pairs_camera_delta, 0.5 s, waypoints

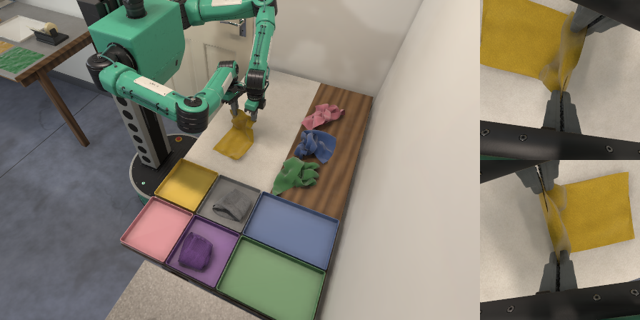R -19 -223 1319, 15 74 65, -57 60 -56, 2. L 64 -191 1275, 1 59 81, 44 -73 53, 2. Base. Camera 1013, 0 -61 -79

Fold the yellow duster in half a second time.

R: position x=-15 y=+5 z=-30 rotation rx=+7.8 ry=-5.6 rz=-5.6 grip=-2 | L: position x=-7 y=+10 z=-10 rotation rx=+0.8 ry=+0.5 rz=-0.3 grip=+3 | base forward=+0 left=+0 turn_left=+0.0
